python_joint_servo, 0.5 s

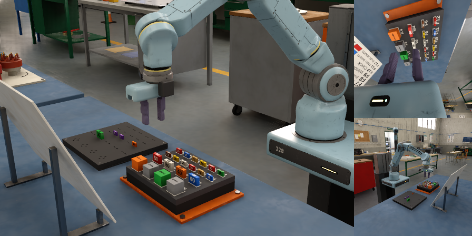R joints 16 37 19 80 -34 77 -107, 634 -50 169, 0 -1 -100, -100 -1 0, 33. Torso joints 510. Base. Camera 1204 792 537, -56 -75 -35, -80 60 -2
arm.servo_j([0.286, 0.645, 0.335, 1.400, -0.602, 1.335, -1.870])
arm.gripper.move(0.033)
torso.move(0.510)
base.move(0.000, 0.000, 0.000)

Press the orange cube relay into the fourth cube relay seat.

arm.servo_j([0.297, 0.605, 0.340, 1.452, -0.589, 1.324, -1.865])
